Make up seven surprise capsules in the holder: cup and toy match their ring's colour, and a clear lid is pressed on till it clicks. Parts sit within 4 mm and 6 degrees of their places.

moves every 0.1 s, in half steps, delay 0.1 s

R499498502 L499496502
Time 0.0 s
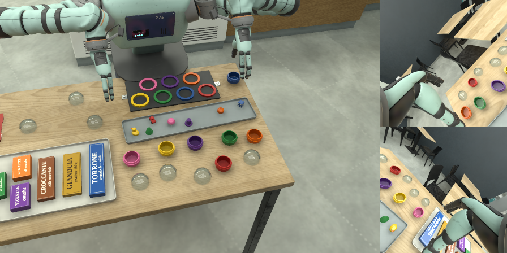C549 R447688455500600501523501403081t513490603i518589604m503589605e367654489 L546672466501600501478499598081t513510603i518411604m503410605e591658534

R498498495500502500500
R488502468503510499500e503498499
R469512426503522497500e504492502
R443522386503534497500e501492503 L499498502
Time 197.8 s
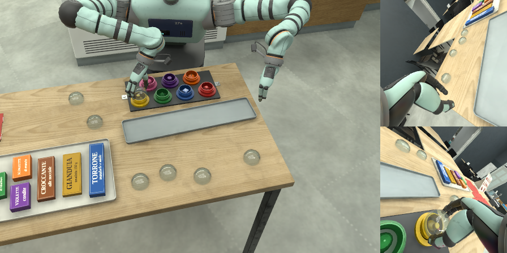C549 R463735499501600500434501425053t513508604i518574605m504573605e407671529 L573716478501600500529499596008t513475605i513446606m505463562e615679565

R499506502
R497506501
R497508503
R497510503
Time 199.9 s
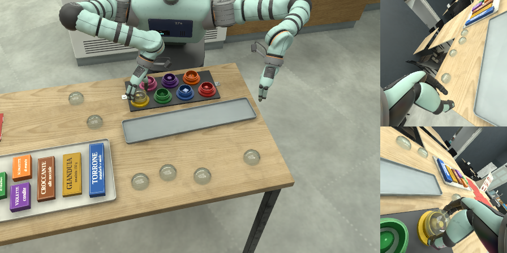C549 R463739499501600500434501425056t513506604i518576605m504574606e407672528 L573716477501600500529499596008t513475605i513446606m505463562e615679565

R490464502t500491500i500507500m500507500
R480456502i500505500
R450462505i500502500
R421474505
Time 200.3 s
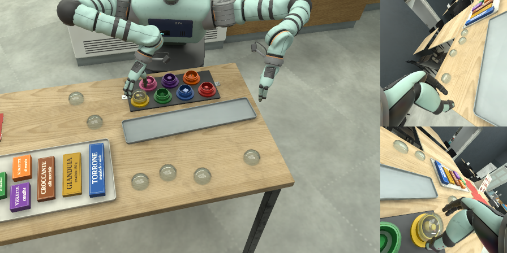C549 R461732499501600500434501425070t513499605i518582605m504580606e405669532 L573716478501600500529500596008t513475605i513446606m505463562e615679565

R404484504
R397490506
R397494506
R400498505
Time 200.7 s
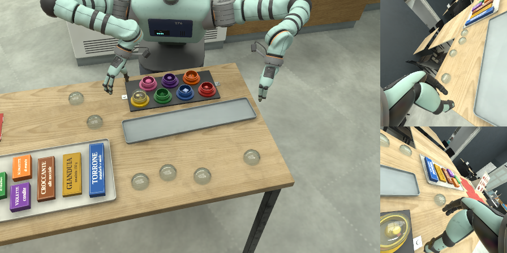C549 R441728500502600500434501425072t513497604i518582605m504581606e387669544 L573716478501600500529500596008t513475605i513446606m505463562e615679565

R398500504
R398502504
R404506506
R415512505
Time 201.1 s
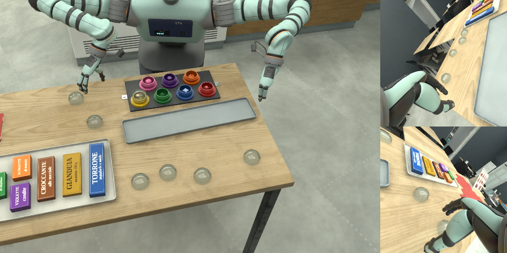C549 R418729500502600500434501425072t513497604i518582605m504582606e371675560 L573716478501600500529500596008t513475605i513446606m505463562e615679565

R435520504
R455524504
R475520502
R491514500
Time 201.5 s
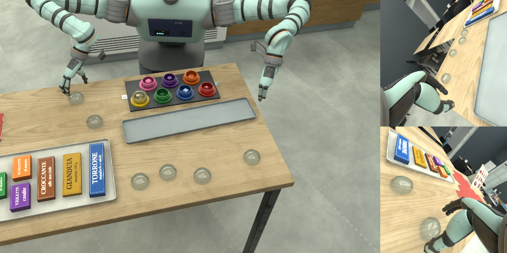C549 R404733501502600500434501425072t513497604i518582605m504582606e364680571 L573716478501600500529500596008t513475605i513446606m505463562e615679565

R497506501
R499500502
hold
hold
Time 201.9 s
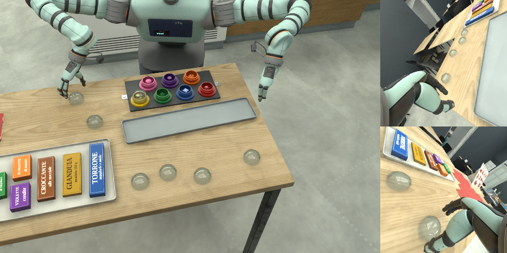C549 R402736500501600500434501425072t513497604i518582605m504582606e364681572 L573716477501600500529499596008t513475605i513446606m505463562e615679565

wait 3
R502496501
hold
R501496503
hold
hold
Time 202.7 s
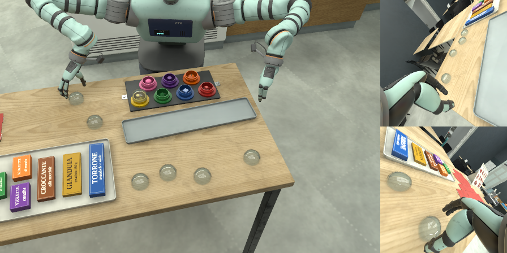C549 R402736500501600500434501425072t513497604i518582605m504582606e364681571 L573716478501600500529499596008t513475605i513446606m505463562e615679565

R496504500
R492512499
R494524499
R497532501
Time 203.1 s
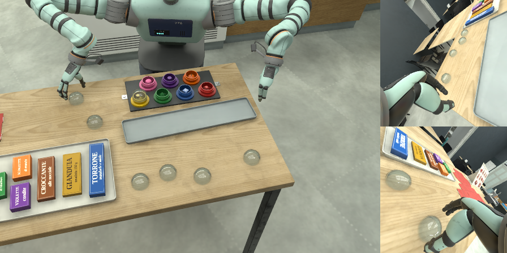C549 R401737500501600500434501425072t513497604i518582605m504582606e364681571 L573716478501600500529499596008t513475605i513446606m505463562e615679565

R501530503
R501522503
R501514503
R499506502
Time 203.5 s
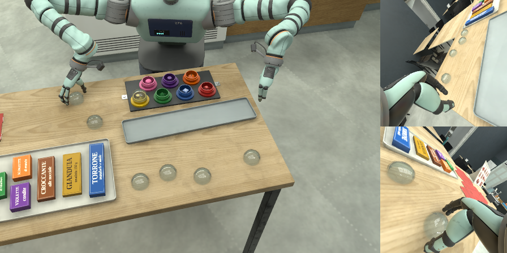C549 R401744500501600500434501425072t513497604i518582605m504582606e364683570 L573716477501600500529499596008t513475605i513446606m505463562e615679565

R499502502
hold
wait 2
Rt500506500i500495500m500495500
Rt500511500i500489500m500490500
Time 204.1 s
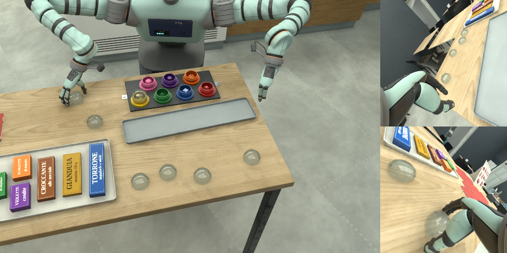C549 R401746500501600500434501425072t513497604i518582605m504582606e364683570 L573716478501600500529499596008t513475605i513446606m505463562e615679565

Rt500512500i500489500m500489500
Rt500511500i500489500m500488500
Rt500499500i500501500m500491500
Rt500504500i500499500m500500499
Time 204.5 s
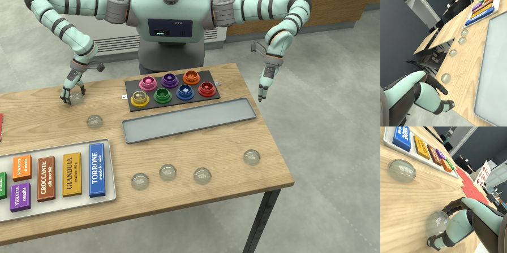C549 R401746500501600500434501425054t513505605i518573606m504572606e364683570 L573716478501600500529499596008t513475605i513446606m505463562e615679565

Rt500510500i500497500
Rt500515500i500494500m500500499
R499492502t500512500m500497500
R501484503i499493499m500495499
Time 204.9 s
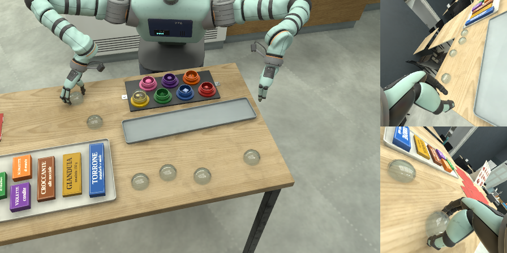C549 R401746500501600500434501425053t513506605i518572606m503573605e364683570 L573716478501600500529499596008t513475605i513446606m505463562e615679565

R503468503
R503448503
R518436508i500493500m500496500
R546432515
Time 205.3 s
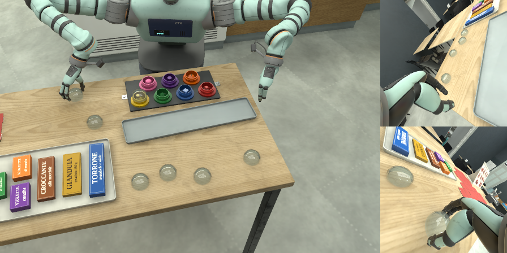C549 R401739500501600500434501425053t513506605i518572605m503572605e363682571 L573716478501600500529499596008t513475605i513446606m505463562e615679565

R571442522e528466460
R589462526
R600480530
R602490531
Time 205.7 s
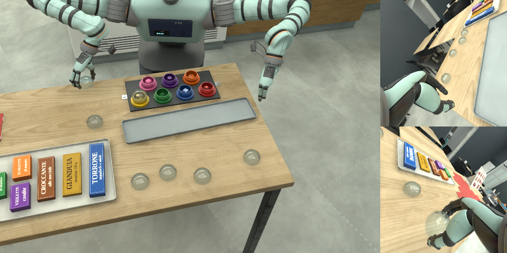C549 R416728504501600500434500425053t513506605i518572605m503572605e368675564 L573716478502600500529499596008t513475605i513446606m505463562e614679564

R602496531
R604500532
R606500533
R606500533
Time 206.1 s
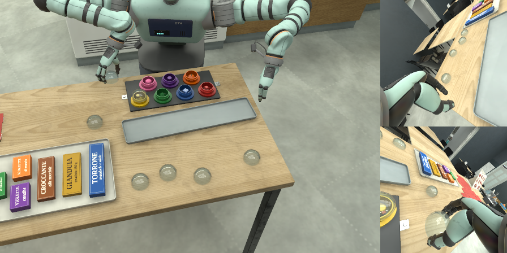C549 R438727511500600500434500425053t513506605i518572605m503572605e383668548 L573716478502600500529499596008t513475605i513446606m505463562e614679564

R600502530
R594508530
R578516525
R557524518
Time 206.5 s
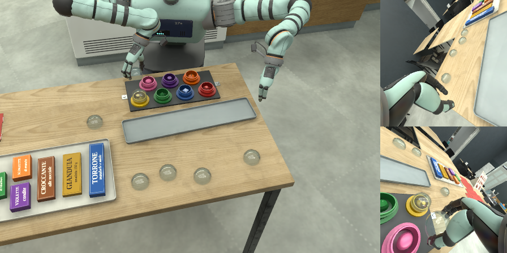C549 R458727517500600500434500425053t513506605i518572605m503572605e405664535 L573716477501600500529499596008t513475605i513446606m505463562e615679565

R534528512
R513522506
R501512503
hold
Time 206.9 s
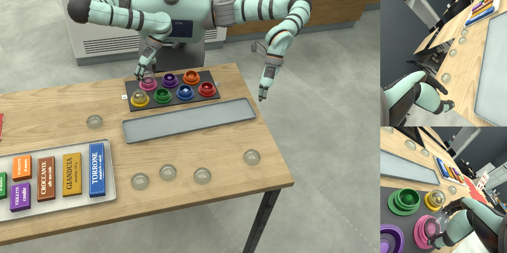C549 R469733520501600500434500425053t513506605i518572605m503572605e415666529 L573716477501600500529499596008t513475605i513446606m505463562e614679565

hold
hold
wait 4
R497498503
hold
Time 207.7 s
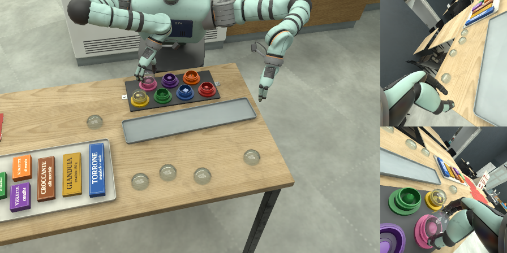C549 R469734520501600500434501425053t513506605i518572605m503572605e415667529 L573716478501600500529499596008t513475605i513446606m505463562e615679565

hold
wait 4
R499500502
R501504503
R501504503
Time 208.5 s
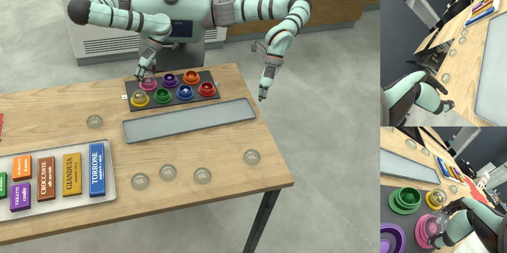C549 R469735520501600500434501425053t513506605i518572605m503572605e415667529 L573716478501600500529500596008t513475605i513446606m505463562e615679565

R498504504
R498506504
R499508502
R497506501
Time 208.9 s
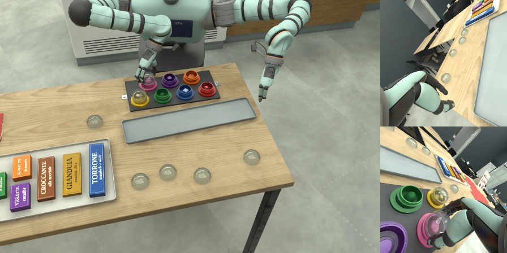C549 R470737520501600500434501425053t513506605i518572605m503572605e416668528 L573716478501600500529499596008t513475605i513446606m505463562e615679565

R497506503
R498506504
R499506502
hold
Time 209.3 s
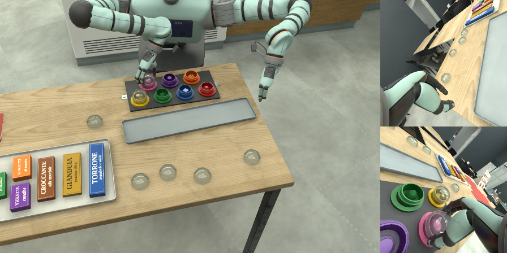C549 R469738521501600500434501425053t513506605i518572605m503572605e417669527 L573716478501600500529500596008t513475605i513446606m505463562e615679565

hold
R497498501
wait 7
Ri499494500m501497500
Rt500505500i499497500m501498500
Rt500499500i501500500m499500500
Ri500501500m500501500
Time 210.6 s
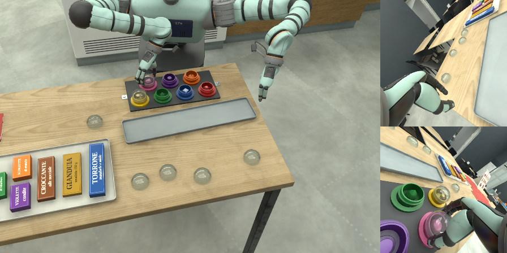C549 R469738520501600500434501425054t513506605i518572605m504572605e416669527 L573716478501600500529500596008t513475605i513446606m505463562e615679565

Rt500499500i500502500m500502500
R499492502t500498500i500502500m500503500
R499480502t500497500i500503500m500504500
R496466500t500493500i500508500m500508500
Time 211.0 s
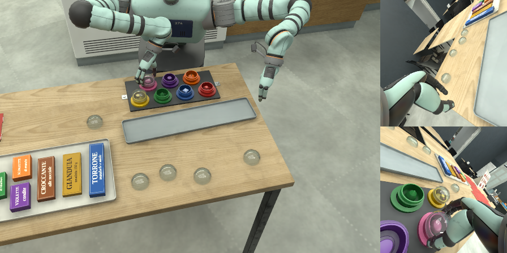C549 R469738520501600500434501425058t513504605i518574605m503574605e416669527 L573716477501600500529499596008t513475605i513446606m505463562e615679565

R488456493i500507500
R468460469m500504500
R449472447
R436484437
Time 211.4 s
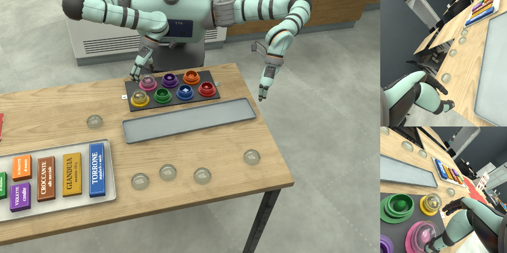C549 R465730515501600500434501425072t513497605i518582605m503582605e411665532 L573716478501600500529500596008t513475605i513446606m505463562e615679565

R432492431
R433496429499500502500
R432496431
R430496430
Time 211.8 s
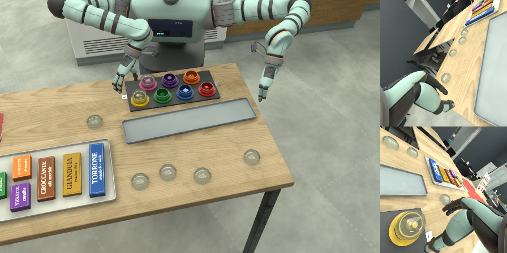C549 R452729501501600501434502425072t513497605i518582605m503582605e397666537 L573716477501600500529500596008t513475605i513446606m505463562e615679565

R430498430
R430500430
R432502431
R438508436
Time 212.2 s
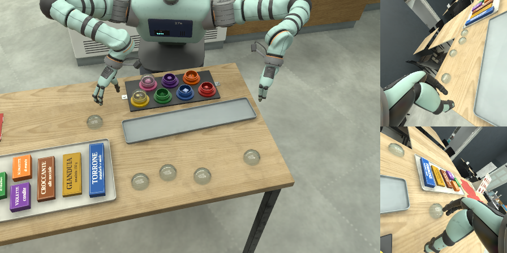C549 R435729483501600501434501425072t513497605i518582605m503582605e388670541 L573716478501600500529500596008t513475605i513446606m505463562e615679565

R446512444
R457520458
R469524471
R483520484
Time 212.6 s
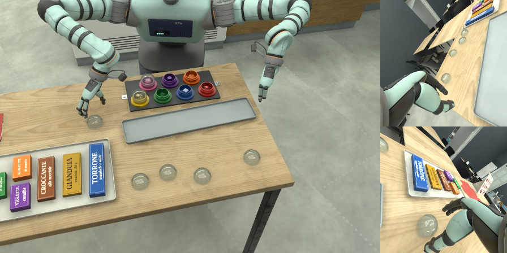C549 R425732473501600501434501425072t513497605i518582605m503582605e385675541 L573716477501600500529500596008t513475605i513446606m505463562e615679565

R493514495
R499506502
hold
R499498502
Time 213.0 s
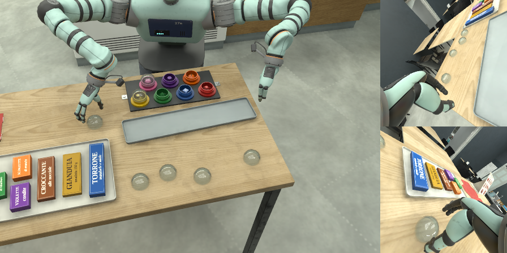C549 R423736470501600500434501425072t513497605i518582605m503582605e385677540 L573716478501600500529500596008t513475605i513446606m505463562e615679565

hold
hold
R502504501
R504514500
R504524500
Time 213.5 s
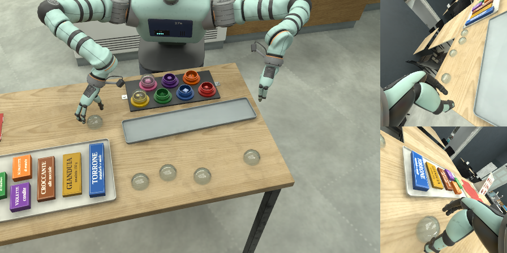C549 R423737470501600500434501425072t513497605i518582605m503582605e385677540 L573716478501600500529500596008t513475605i513446606m505463562e615679565

R502532501
R499530502
R499522502
R499514502
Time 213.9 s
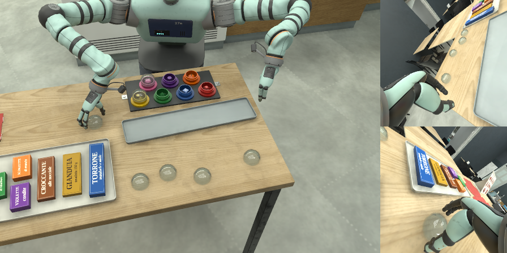C549 R424744470500600500434501425072t513497605i518582605m503582605e385680538 L573716477501600500529499596008t513475605i513446606m505463562e615679565

R499506502
hold
R498498504
hold
hold
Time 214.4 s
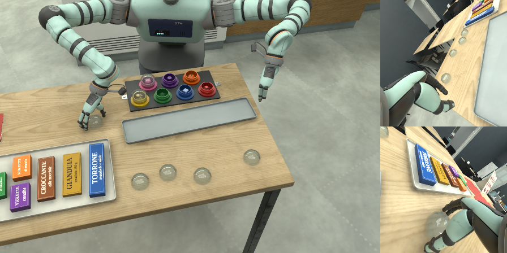C549 R424746470501600500434501425072t513497605i518582605m503582605e385681538 L573716478501600500529499596008t513475605i513446606m505463562e615679565

Rt500502500i500497500m500498500
Rt500507500i500491500m500492500
Rt500511500i500488500m500488500
Rt500510500i500488500m500488500
Rt500509500i500488500m500488500
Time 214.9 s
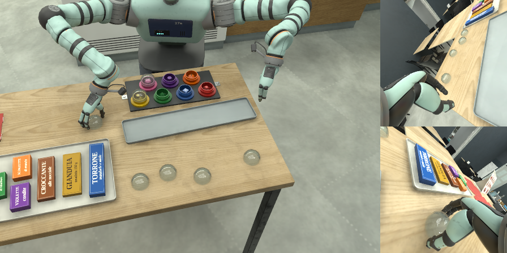C549 R424746470501600500434501425058t513503605i518573605m503574605e385681538 L573716478501600500529499596008t513475605i513446606m505463562e615679565

Rt500501500i499499500m500501500
Rt500507500i499499500m500501499
Rt500512500i499497500m500500499
R499496502i500494500
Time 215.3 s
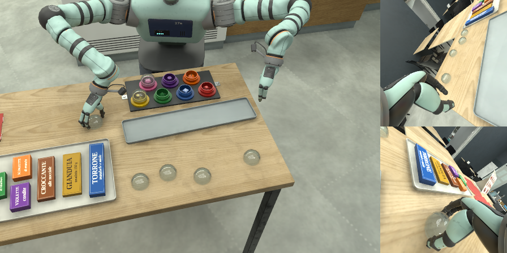C549 R424746470501600500434501425055t513503605i518571605m503571606e385681538 L573716478501600500529499596008t513475605i513446606m505463562e615679565

R499488502t501511500i500492500m501496500
R499478502i500492499
R501462503
R504446506m500496499
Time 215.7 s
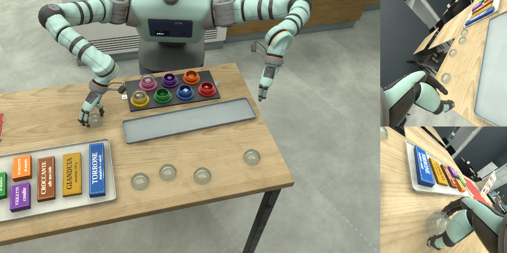C549 R424744470501600500434501425053t513505605i518571606m504571606e385680538 L573716477501600500529499596008t513475605i513446606m505463562e615679565

R520436520
R540434535
R557446549
R570466561
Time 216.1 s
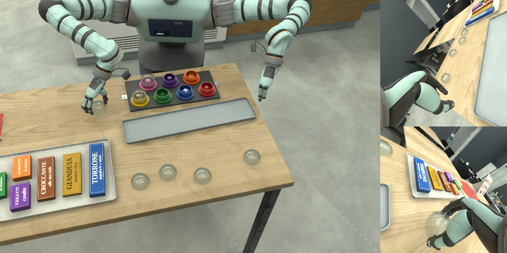C549 R430729475501600500434500425053t513505605i518570605m503571605e387674540 L573716478501600500529499596008t513475605i513446606m505463562e615679565

R576482566
R578492566
R578496566
R578498566
